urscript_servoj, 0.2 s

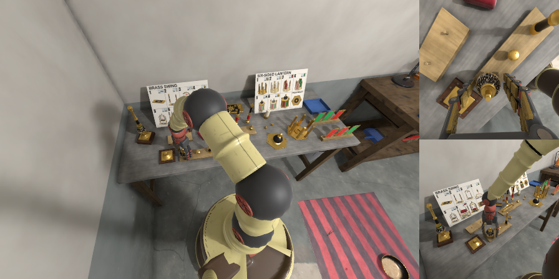R joints -4 10 55 79 0 35 -109, 569 36 48, 0 0 -100, -92 -40 0, 74. Torso joints 255. Camera 41 155 916, 50 -30 -81, -50 -86 0
servoj([-0.0672, 0.1764, 0.9670, 1.3780, -0.0034, 0.6126, -1.9075])
rq_move(112)
set_torso([0.255])

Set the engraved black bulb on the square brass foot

servoj([-0.0678, 0.1760, 0.9672, 1.3779, -0.0033, 0.6112, -1.9072])
rq_move(162)
